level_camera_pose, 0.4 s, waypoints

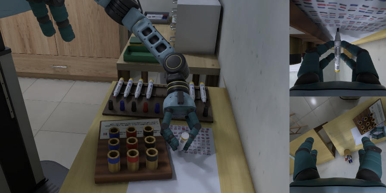R -151 103 292, 0 100 0, 55 0 84, 112, tips 19 -66 131, 19 66 131, -19 66 131, -19 -66 131. L 92 443 515, 0 56 -83, 100 0 0, 11, tips 19 13 131, 19 -14 131, -19 -14 131, -19 13 131. Base. Camera 1241, 0 51 86, 100 0 0
R462526323500600500555500584112t500500500i500500500m500500500r500500500 L523611379500556417600500500011t500500500i500500500m500500500r500500500 B500500500

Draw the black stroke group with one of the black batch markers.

L521611379500556417600500500000t500491497i500516493m500515494r500485494
